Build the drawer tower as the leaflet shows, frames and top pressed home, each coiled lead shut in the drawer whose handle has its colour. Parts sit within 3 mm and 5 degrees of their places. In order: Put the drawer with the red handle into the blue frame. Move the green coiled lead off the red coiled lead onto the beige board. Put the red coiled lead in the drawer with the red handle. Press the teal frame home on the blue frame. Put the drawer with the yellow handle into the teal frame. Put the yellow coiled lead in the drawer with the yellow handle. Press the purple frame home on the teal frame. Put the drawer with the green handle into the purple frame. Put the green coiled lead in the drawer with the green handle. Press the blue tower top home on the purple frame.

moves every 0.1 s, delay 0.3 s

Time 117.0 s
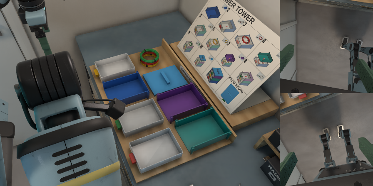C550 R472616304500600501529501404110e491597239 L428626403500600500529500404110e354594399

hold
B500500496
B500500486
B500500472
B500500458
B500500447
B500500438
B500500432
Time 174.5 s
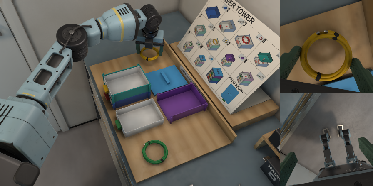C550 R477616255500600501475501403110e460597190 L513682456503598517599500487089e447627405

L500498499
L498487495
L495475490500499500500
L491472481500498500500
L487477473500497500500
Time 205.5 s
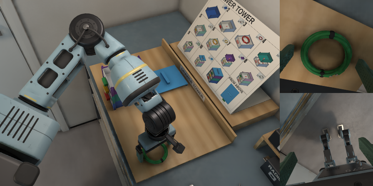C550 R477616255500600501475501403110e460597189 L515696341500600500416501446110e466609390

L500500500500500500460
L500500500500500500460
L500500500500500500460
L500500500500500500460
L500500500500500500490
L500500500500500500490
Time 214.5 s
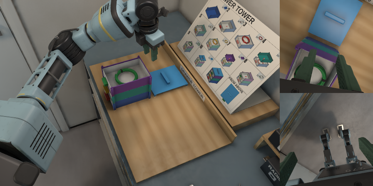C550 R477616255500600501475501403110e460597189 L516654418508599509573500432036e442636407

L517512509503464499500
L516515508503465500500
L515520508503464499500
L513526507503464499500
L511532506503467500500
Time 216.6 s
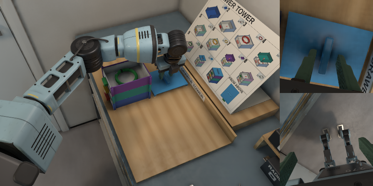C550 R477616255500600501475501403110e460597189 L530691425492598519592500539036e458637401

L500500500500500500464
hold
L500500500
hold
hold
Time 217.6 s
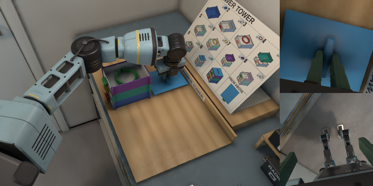C550 R477616255500600501475501403110e460597189 L530693425492598519592500539014e458637401

L500484500
L500477500
L500474500
L501476500
L501482500
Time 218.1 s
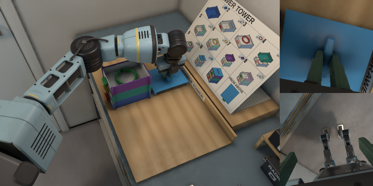C550 R477616255500600501475501403110e460597189 L530685425492598519592500539013e458636401

L500491499
hold
hold
hold
L500487500
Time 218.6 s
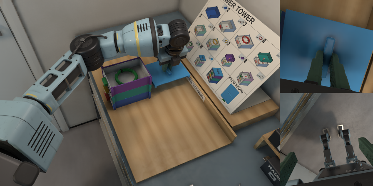C550 R477616255500600501475501403110e460597189 L530679425492598519592500539013e459634401

L500473501
L500462500
L500458499
L496459497
L491463496
L488476496
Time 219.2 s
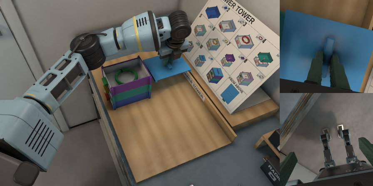C550 R477616255500600501475501403110e460597189 L530666425492598519592500539013e461630399

L488489496e489495504
L489496495e487494505
L489495495e486494505
L489495495e487494505
L489496495e487494505
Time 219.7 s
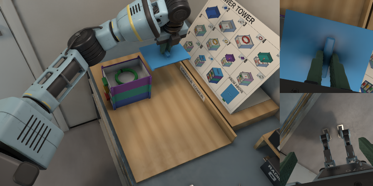C550 R477616255500600501475501403110e460597190 L524653423492598519592500539013e457627401

L489496494e487495504
L489496494e488495503
L488495495e488494503
L488495495e487493503
L487498494e486496504
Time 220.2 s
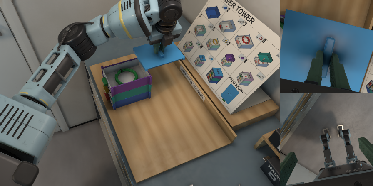C550 R477616255500600501475501403110e460597189 L518651420492598519592500539013e450624403

L486499494e486498504
L486499494e486499504
L486499494e486497503
L486498493e485493502
L486499493e484490501
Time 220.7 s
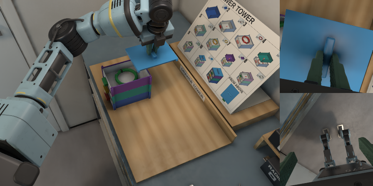C550 R477616255500600501475501403110e460597189 L511649417492598519592500539013e443623406

L486498494e483487500
L479501491500501500500e473480499
L464504484e455465494
L461509483e453462489
L472515488e469478491
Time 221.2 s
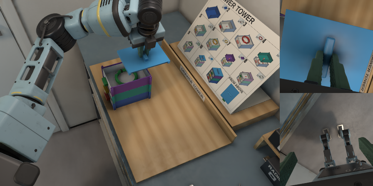C550 R477616255500600501475501403110e460597190 L502649413492598520592500538013e432616406

L486517493e485493496
L496514498
L500508500
hold
hold
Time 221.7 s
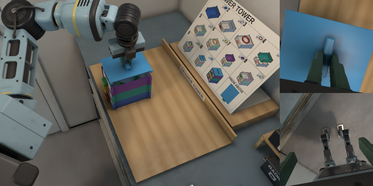C550 R477616255500600501475501403110e460597189 L489656407492598519593500538013e416606403

hold
hold
L500501500500499501500
L500503500
L500504500
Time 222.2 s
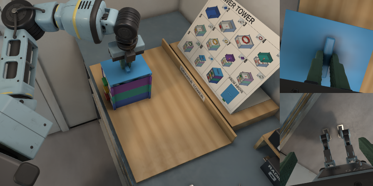C550 R477616255500600501475501403110e460597189 L489657407492598519592500538013e416606403

L500504500
L499505500
L499506500
L500504500499500500500
hold
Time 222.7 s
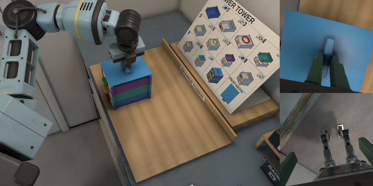C550 R477616255500600501475501403110e460597189 L489659407491598520592500539013e417606403

hold
L500503500
L500505500
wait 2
L500504500
L500501500
L500498500
L500495500
hold
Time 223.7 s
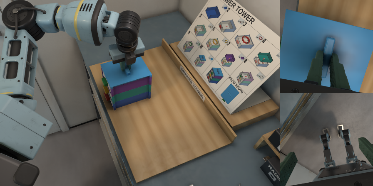C550 R477616255500600501475501403110e460597189 L489660408492598519592500539013e417606403

hold
hold
L499498500
L499500500
hold
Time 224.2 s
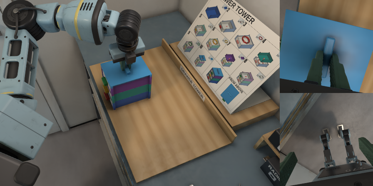C550 R477616255500600501475501403110e460597189 L489659408491598518592501538013e417606403

L500499499500500500517
hold
hold
hold
L500499500
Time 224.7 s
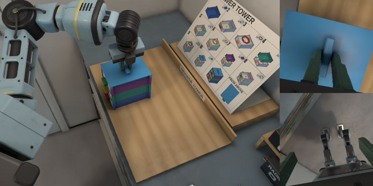C550 R477616255500600501475501403110e460597189 L489659407492598519592501539030e416606403

L500489500
L499478499
L495471497
L489468493e490479489
L478474485e479477486
L468482478
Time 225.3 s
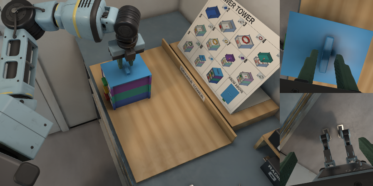C550 R477616255500600501475501403110e460597189 L488653407491598519592501539030e416604402

L462488475
L460492474
L464494476e469506493
L469495479e474508495
L477497485e481504494
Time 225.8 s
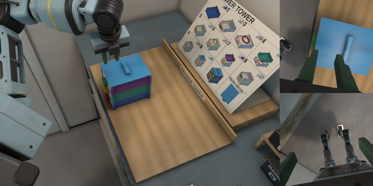C550 R477616255500600501475501403110e460597189 L473642397492598519592500538030e399596395

L485498490
L493499495
hold
hold
hold
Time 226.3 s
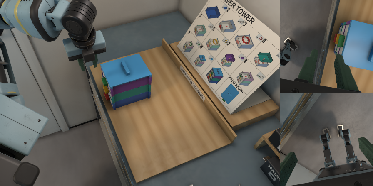C550 R477616255500600501475501403110e460597189 L459639389492598519592500538030e389598393

hold
hold
hold
hold
hold
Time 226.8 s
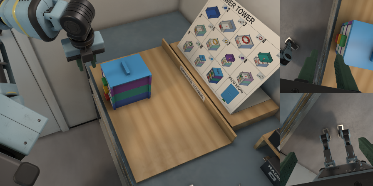C550 R477616255500600501475501403110e460597189 L459639389491598519592501538030e389598393

hold
hold
hold
hold
hold
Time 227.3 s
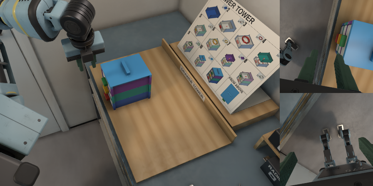C550 R477616255500600501475501403110e460597189 L459639389491598519592501538030e389598393

done
